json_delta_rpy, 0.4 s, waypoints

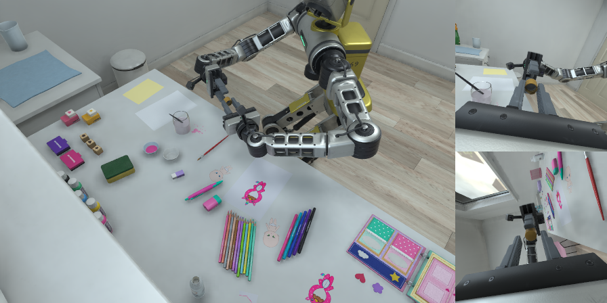R 420 245 159, -37 93 0, 0 0 -100, 39. L 407 281 159, 37 -93 0, -93 -37 0, 24. Camera 430 1083 837, -1 -65 -76, -100 3 -1

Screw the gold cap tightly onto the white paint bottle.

{"right": {"position": {"x": -6.9, "y": 17.8, "z": -0.4}, "rotation": {"roll": 0.0, "pitch": 0.0, "yaw": -0.1}}, "left": {"position": {"x": -0.1, "y": 0.3, "z": -0.1}, "grip": 0.18}}
